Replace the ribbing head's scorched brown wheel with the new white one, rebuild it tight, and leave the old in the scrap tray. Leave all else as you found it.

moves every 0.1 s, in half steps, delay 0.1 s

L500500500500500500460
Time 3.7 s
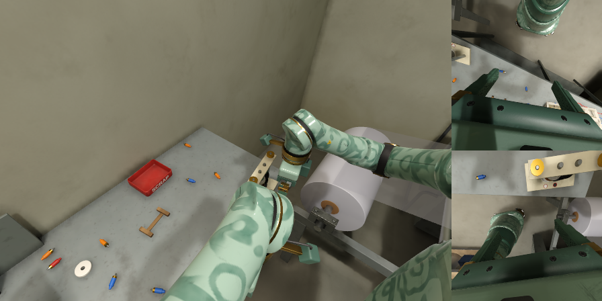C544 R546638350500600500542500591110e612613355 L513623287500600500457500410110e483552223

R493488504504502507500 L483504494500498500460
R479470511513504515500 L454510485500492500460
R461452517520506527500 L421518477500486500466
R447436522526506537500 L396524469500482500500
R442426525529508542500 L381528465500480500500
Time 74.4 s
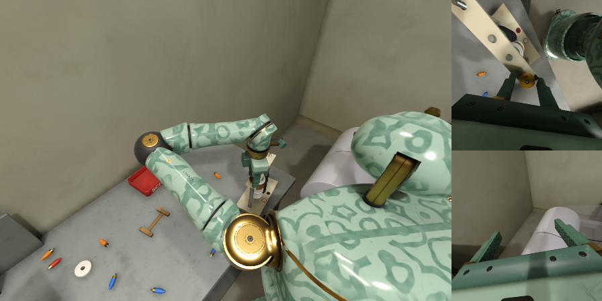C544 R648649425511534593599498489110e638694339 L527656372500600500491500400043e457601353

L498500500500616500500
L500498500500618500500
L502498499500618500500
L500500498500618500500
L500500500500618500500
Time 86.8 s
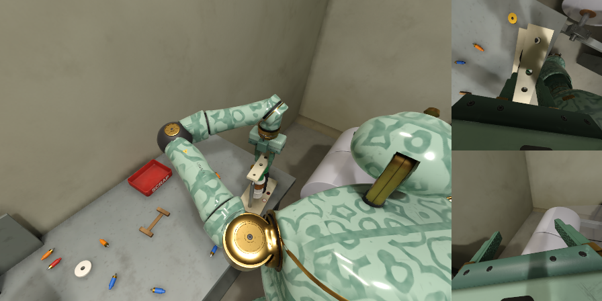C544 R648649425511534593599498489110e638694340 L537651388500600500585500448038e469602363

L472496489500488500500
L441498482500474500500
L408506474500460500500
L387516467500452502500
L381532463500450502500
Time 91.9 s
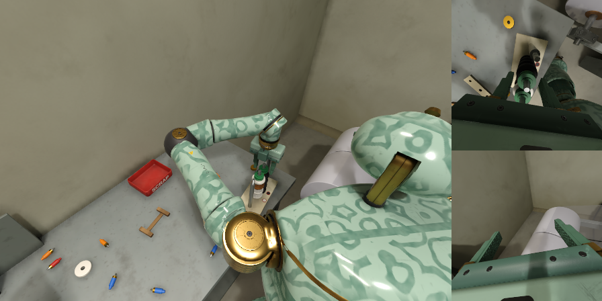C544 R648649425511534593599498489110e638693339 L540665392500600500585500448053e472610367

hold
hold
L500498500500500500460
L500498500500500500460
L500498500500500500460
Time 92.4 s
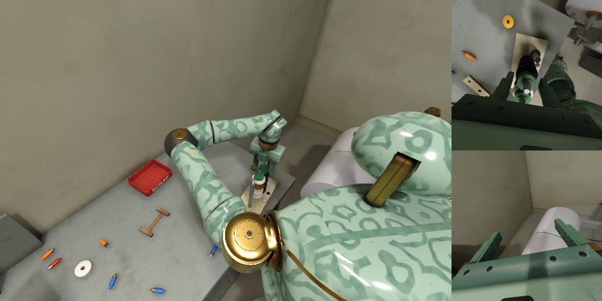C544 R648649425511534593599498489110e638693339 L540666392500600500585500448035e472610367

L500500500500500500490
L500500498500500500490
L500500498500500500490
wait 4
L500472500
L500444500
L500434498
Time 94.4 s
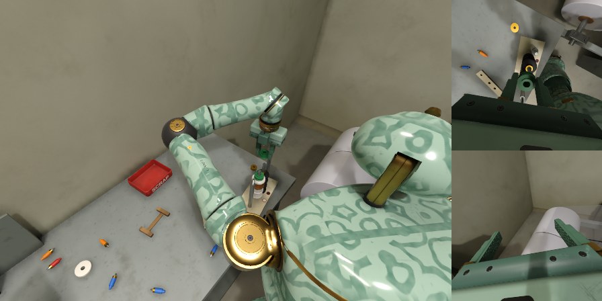C544 R648649424511534593599498489110e638693339 L537649397500600500585500448035e472600365

L450570572
L451586568
L454596561
L463606551
L473614537
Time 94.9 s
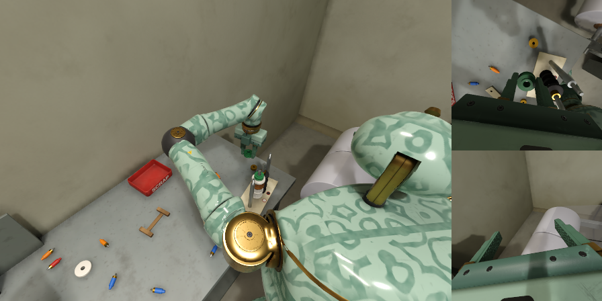C544 R648649425511534593599498489110e638693339 L525669414500600499585500448035e471613367

L485614521
L491604510
L498580501
L500556500
L502534499
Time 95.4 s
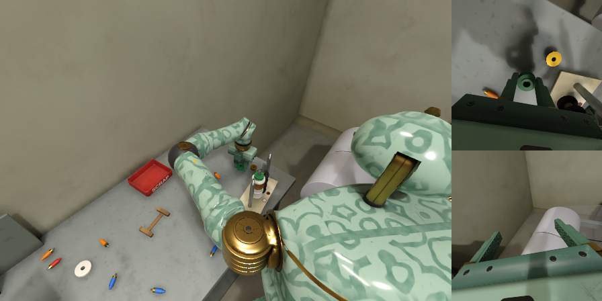C544 R648649425511534593599498489110e638693339 L521694419500600500585500448035e472624368

L500520498
L500508498
hold
hold
L500504498500500500516
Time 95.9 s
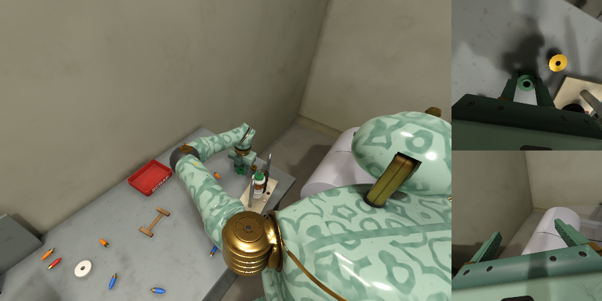C544 R648649425511534593599498489110e638693339 L522698419500600500585500448035e472627368

hold
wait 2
L500496500
L500474500
L500442500
L503410497
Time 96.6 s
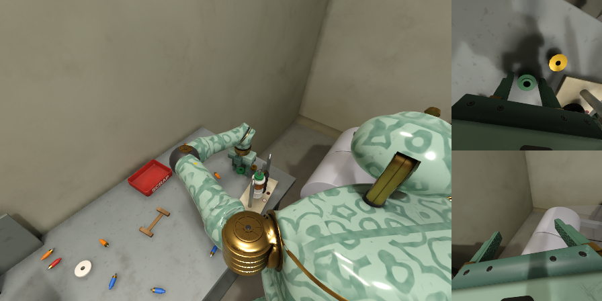C544 R648649425511534593599498489110e638693339 L522695419500600501585500448051e472624367

L504390491
L510384478
L516386461
L522396442
L530406425
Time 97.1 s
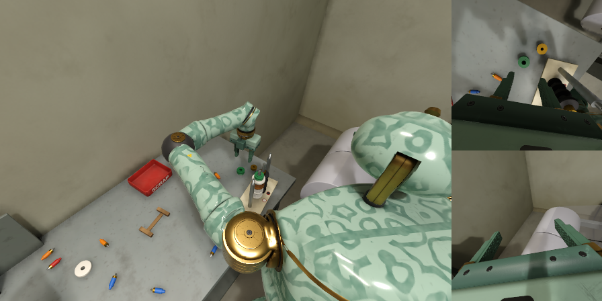C544 R648649425511534593599498489110e638693339 L524667413500600501585501448051e468608364

L533418413
L535428408
L534440409
L529458421
L522488442
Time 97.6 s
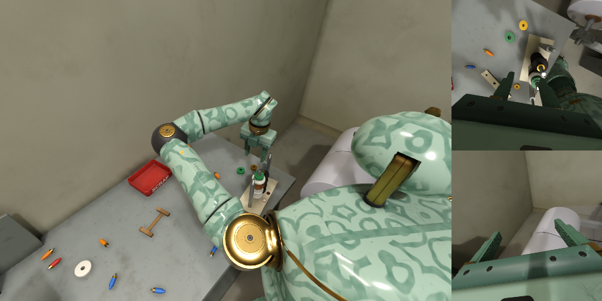C544 R648649425511534593599498489110e638693339 L532648391500600502585501447051e466599360

L515516463
L507528481
L502522492
L501512496
hold
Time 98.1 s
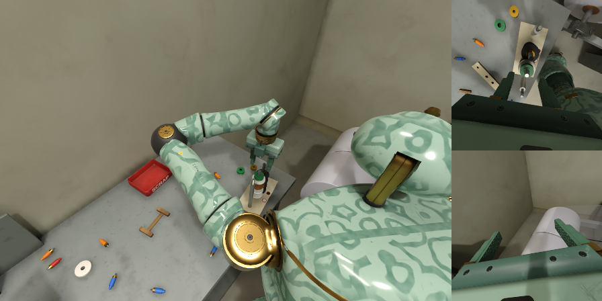C544 R648649425511534593599498489110e638693339 L534652384500600501585501448051e466602361

hold
hold
hold
L500526500
L500554498
L499560498498500500500
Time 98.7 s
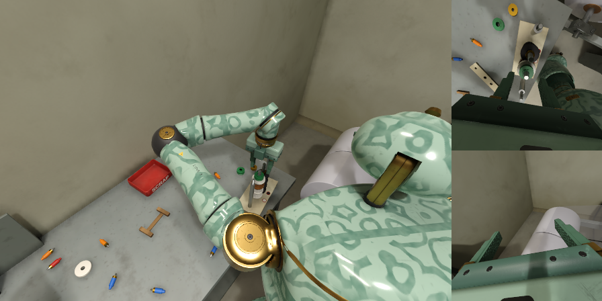C544 R648649425511534593599498489110e638693339 L535658384500600500585500448051e466605362

L499550498
L500532498
L500518498
L500508500
hold
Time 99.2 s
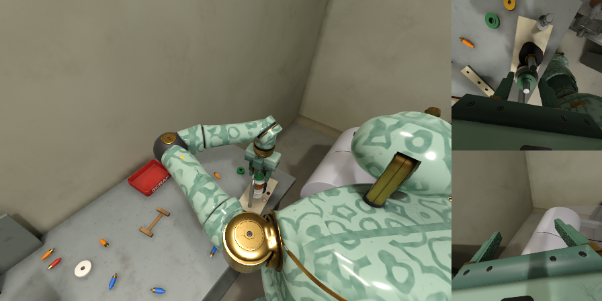C544 R648649425511534593599498489110e638693339 L535666384500600499585500448051e465610362

hold
L500498498500500500460
L500498498500500500460
L500498498500500500464
hold
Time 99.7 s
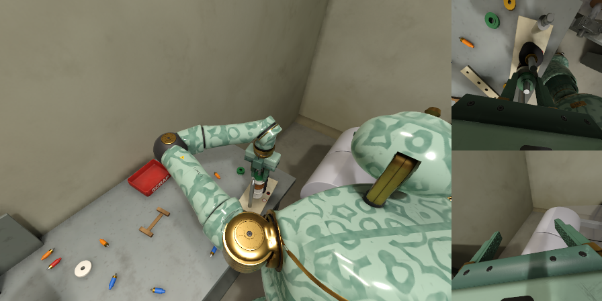C544 R648649425511534593599498489110e638693339 L535666384500600499585500448035e465610362

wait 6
L500470498
L502444499
L502434499
L500444498
L500464498
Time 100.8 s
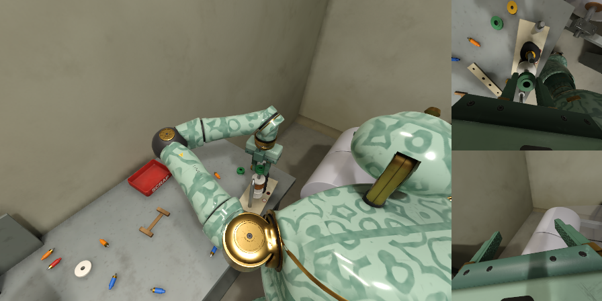C544 R648649425511534593599498489110e638693339 L535654384500600500585500447035e466603361

hold
L500498500
hold
L500496500
L496478501
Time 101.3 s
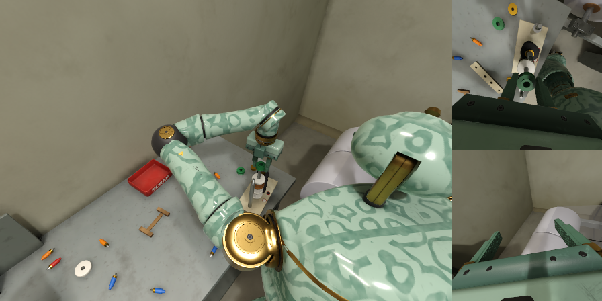C544 R648649425511534593599498489110e638693339 L535653384500600499585500448035e466602361

L488464505
L470482515
L453512526
L436548534
L429570538502498500500
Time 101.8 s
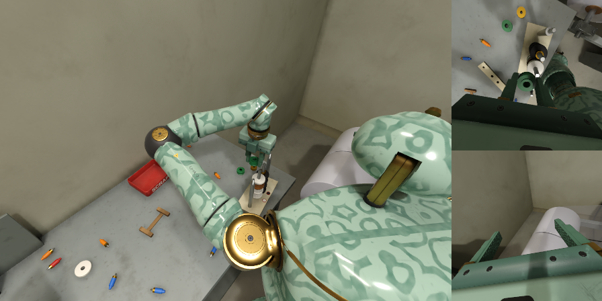C544 R648649425511534593599498489110e638693339 L525653389500600499585499447035e461603357

L429588537
L437598532
L449608525
L463612518
L477610511
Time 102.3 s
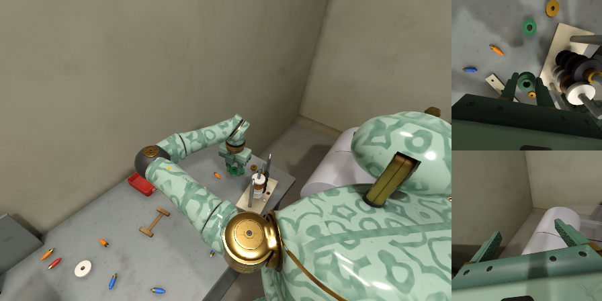C544 R648649425511534593599498489110e638693339 L511676397500600499586499448035e455613353

L489600503
L498578501
L500552500
L502530499
L502518499
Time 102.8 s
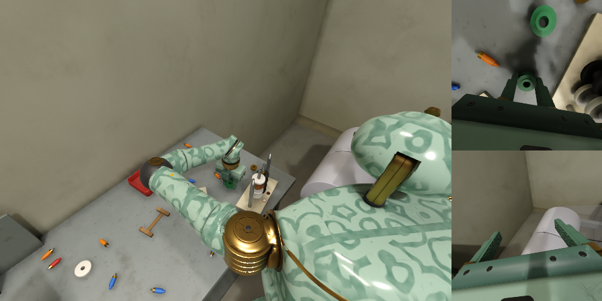C544 R648649425511534593599498489110e638693339 L509697398500600500586500448035e455626353

L500508498
hold
hold
hold
L500500500500500500516
hold
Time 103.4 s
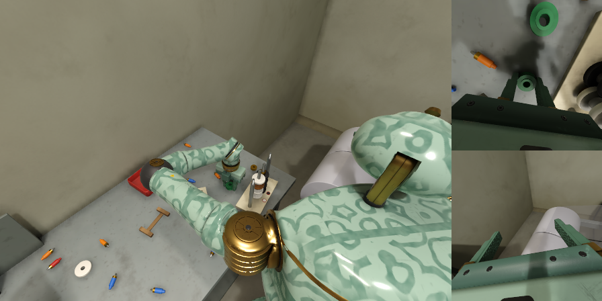C544 R648649425511534593599498489110e638693339 L509699398500600500586500448051e455626353

hold
hold
L500484498
L500456500
L502424500
L502396500
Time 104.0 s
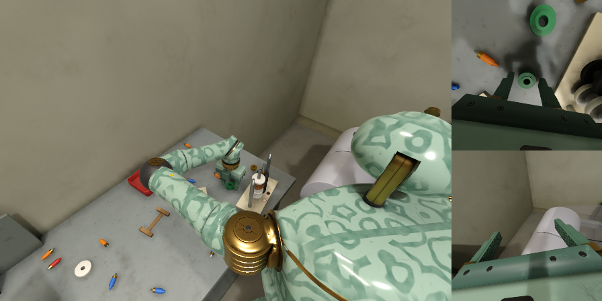C544 R648649425511534593599498489110e638693339 L509693398500600500586500448051e454622352

L502380499
L504372499
L517378490498500500514
L540388479
L566414465
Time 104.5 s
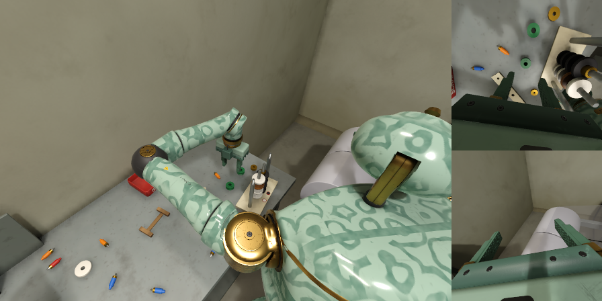C544 R648649425511534593599498489110e638693339 L512662397500600500586500448065e455607352

L588448451
L590476450
L574494458
L553500469
L533502481
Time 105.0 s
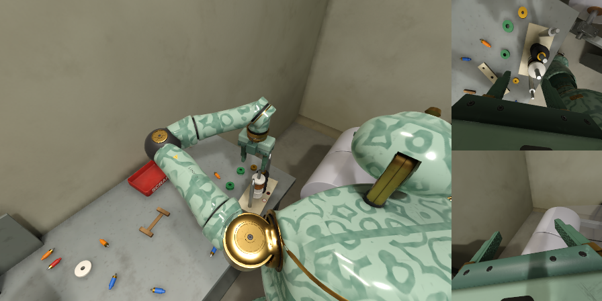C544 R648649425511534593599498489110e638693339 L531652385500600500586500448065e464603360

L519500490
hold
L502500499
hold
hold
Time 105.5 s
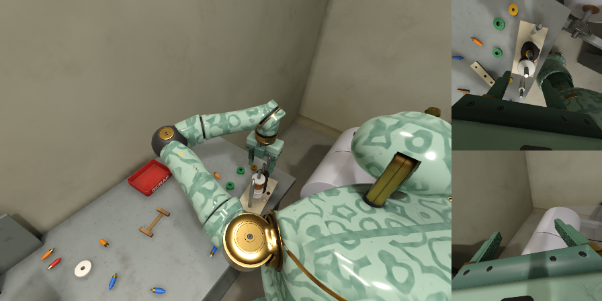C544 R648649425511534593599498489110e638693339 L535652384500600500586500448065e466603361

hold
L500522498500502500500
L500544498
L499558498
L498558500
L500546498
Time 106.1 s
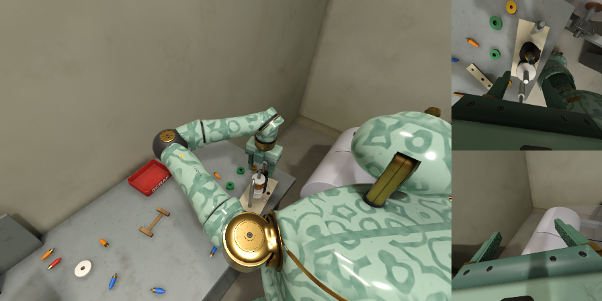C544 R648649425511534593599498489110e638693339 L535662384500600499585500448065e465609362

L500532498
L500522498
L500514500
hold
hold
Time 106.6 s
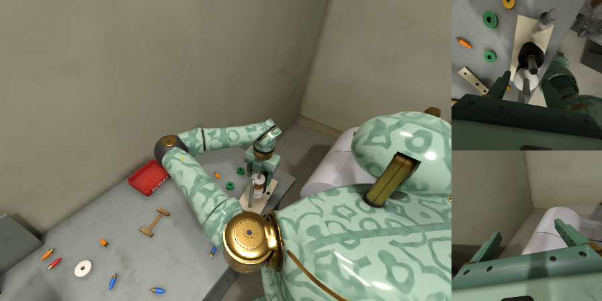C544 R648649425511534593599498489110e638693339 L535669384500600500585500448065e465613363

L500498498502500500460
L500498498502500500460
L500500500500502500460
L500500498498502500490
L500500498500500500490
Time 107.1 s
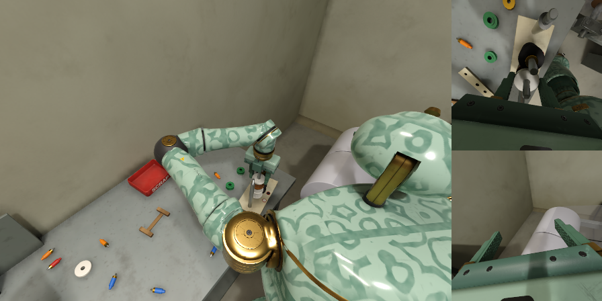C544 R648649425511534593599498489110e638693339 L535669384500600500585500447049e465613363

L500500498500500500490
L500500498500500500500
hold
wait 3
L500480498
L500460498
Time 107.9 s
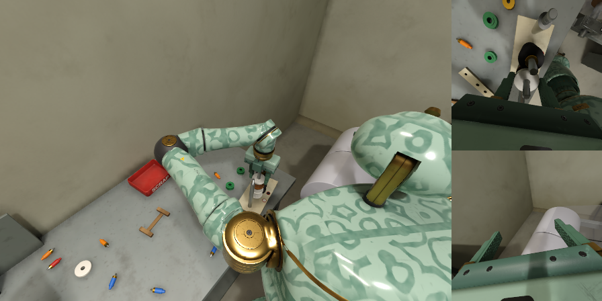C544 R648649425511534593599498489110e638693339 L535669384500600500585500447049e465612362

L500442498
L500438498
L500442498
L500456498
L502474500
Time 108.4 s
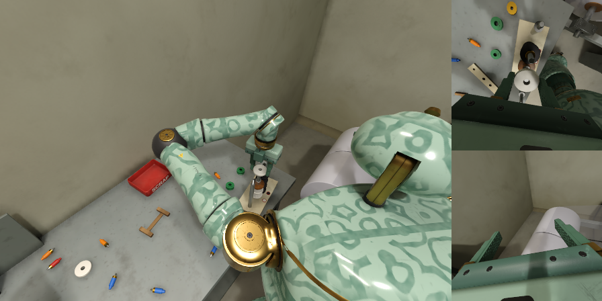C544 R648649425511534593599498489110e638693339 L535655383500600500585500447049e466604361

hold
hold
hold
L494480499
L486464499
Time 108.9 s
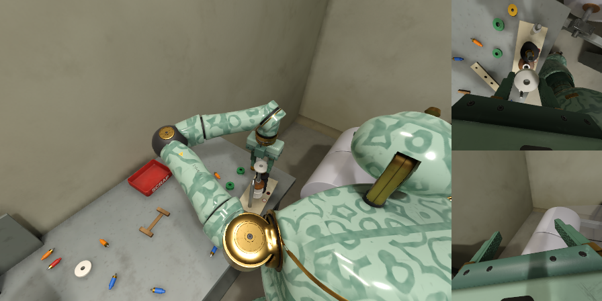C544 R648649425511534593599498489110e638693339 L535652384500600500585500447049e466602361

L469482499
L451518498
L430554500
L419576501500498500500
L414588500
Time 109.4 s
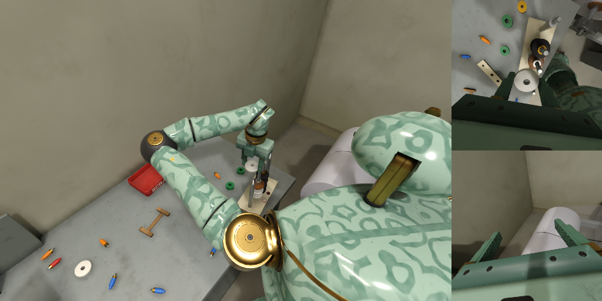C544 R648649425511534593599498489110e638693339 L522656384500600500585500447049e455607352

L416590498
L424596498
L437604497
L455606497
L473600500e494536490
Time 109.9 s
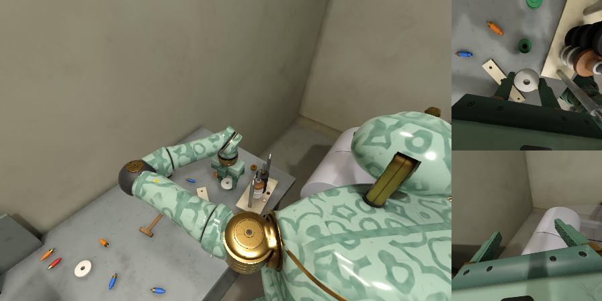C544 R648649425511534593599498489110e638693339 L503682384500600500585499448049e445620340

L490576500
L498552500
L500530498
L500518498
L500508500
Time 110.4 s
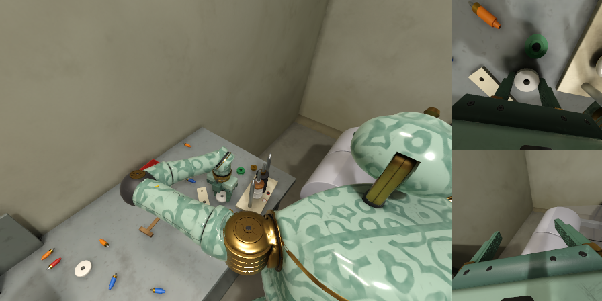C544 R648649425511534593599498489110e638694340 L501698384500600500585500448049e446625340

hold
hold
hold
L500502500500500500516
hold
hold
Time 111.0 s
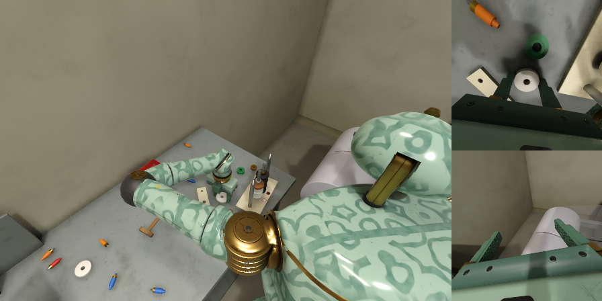C544 R648649425511534593599498489110e638694340 L501699384500600500585500448065e446625340

hold
L502482500
L502454500
L504420501
L506392499
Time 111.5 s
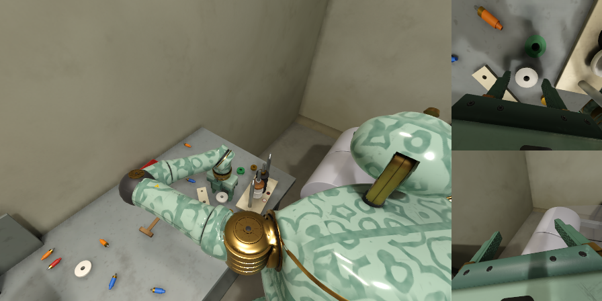C544 R648649425511534593599498489110e638694340 L501690385500600501585500448065e445621340

L520378503
L539378509
L562388515498500500500
L582402518
L600422520498500500472
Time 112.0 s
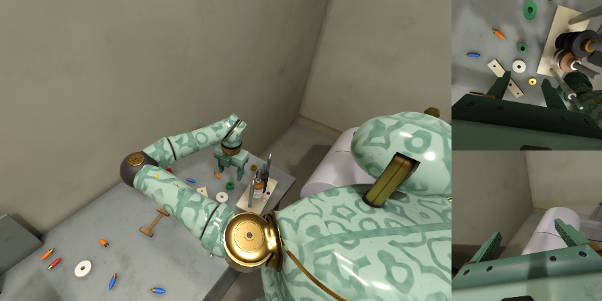C544 R648649425511534593599498489110e638694340 L511663387500600501585500448065e449611344

L612444523e582458579
L608466522
L586484517
L561496511
L539502507
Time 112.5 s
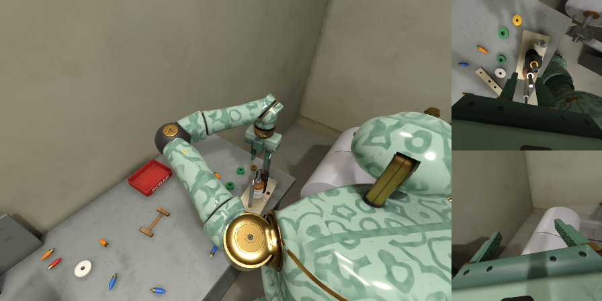C544 R648649425511534593599498489110e638694340 L536652391500600499585500448037e468602362

L522502503
hold
hold
L500500500
hold
hold
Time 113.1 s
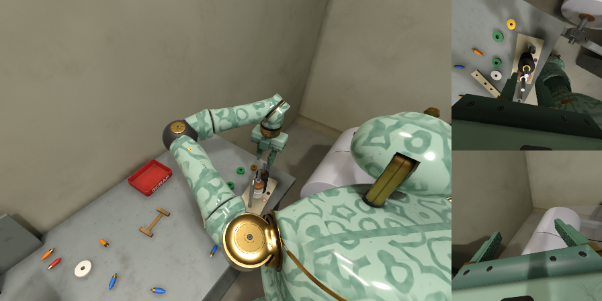C544 R648649425511534593599498489110e638694340 L540653392500600500585500448037e472602366

hold
L500522498502502500500
L500546500
L500560500
L498562500
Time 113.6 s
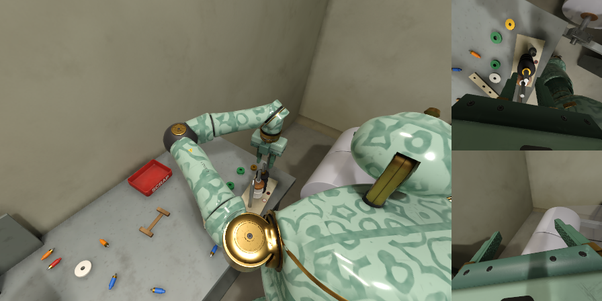C544 R648649425511534593599498489110e638694340 L540661393500600500585500447037e472607367

L499550498
L500534498
L500520498
L500512498
hold
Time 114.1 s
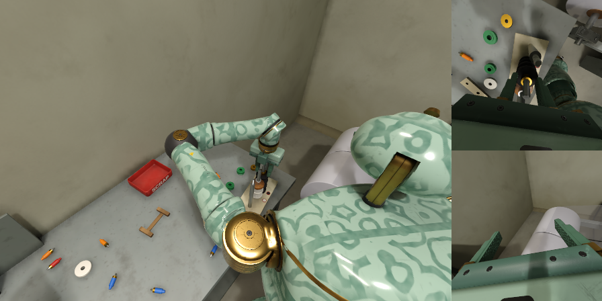C544 R648649425511534593599498489110e638694340 L540669392500600500585500447037e472612367

L500500500
L500498500500500502463
hold
hold
hold
